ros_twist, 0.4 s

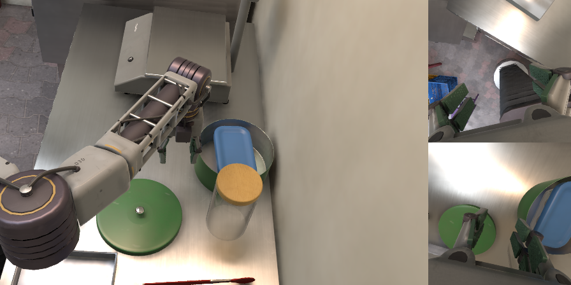R 488 -496 124, 1 0 -100, 77 -64 0, 59. L 421 73 312, -1 0 -100, 0 -100 0, 112. Camera -3 -928 966, 53 36 -77, 70 -70 15

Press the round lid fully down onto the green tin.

right_twist: {linear: {x: -0.056, y: 0.000, z: -0.010}, angular: {x: 0.00, y: 0.00, z: 0.00}}
right_gripper: {position: 0.059}
left_twist: {linear: {x: 0.001, y: 0.000, z: 0.000}, angular: {x: 0.00, y: 0.00, z: 0.00}}
left_gripper: {position: 0.112}
